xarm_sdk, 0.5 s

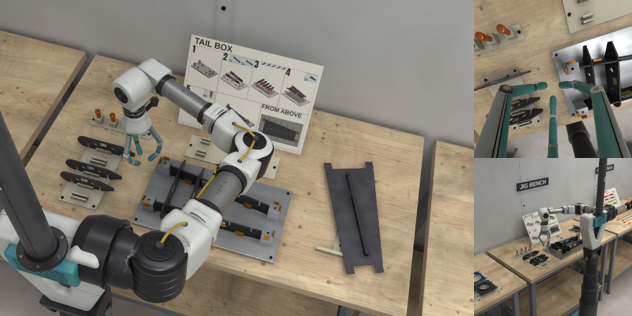R 489 37 101, -2 -4 -100, -73 -68 4, 28, tips 0 -20 199, 18 10 199, -18 10 200. Base. Camera -379 -410 1446, 57 11 -81, 27 -96 6
arm.set_servo_cartesian([488.9, 37.5, 101.3, 177.6, -0.6, -47.3])
arm.set_gripper_position(137)
arm.move_thumb(0.0, -20.5, 199.2)
arm.move_index(18.1, 10.1, 199.3)
arm.move_middle(-17.6, 10.2, 199.5)
base.move(0.0, 0.0, 0.0)

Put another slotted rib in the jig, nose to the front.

arm.set_servo_cartesian([522.7, 156.9, 99.1, 179.9, 0.0, -84.4])
arm.set_gripper_position(139)
arm.move_index(18.4, 10.8, 199.2)
arm.move_middle(-17.6, 10.1, 199.6)
base.move(0.0, -0.1, 0.0)
